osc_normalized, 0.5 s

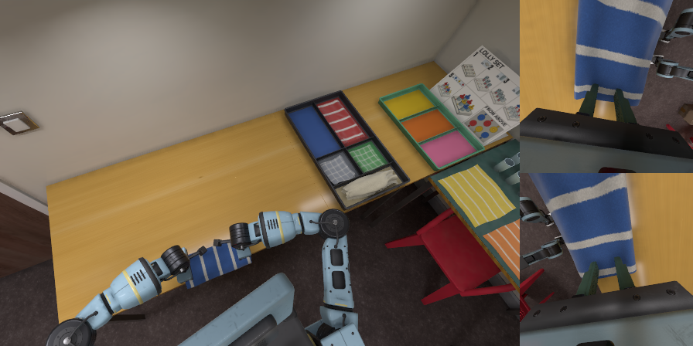R 475 -116 836, 0 0 -100, 100 -9 0, 30. L 485 104 836, 1 0 -100, -100 9 0, 30. Base. Camera 251 -48 1943, 41 -22 -89, -41 -91 4

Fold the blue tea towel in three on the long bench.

[0.147, 0.002, 0.000, -0.002, -0.001, 0.036, 0.46, 0.114, 0.002, 0.005, 0.001, -0.001, 0.041, 0.46, 0.000, 0.000, 0.000]
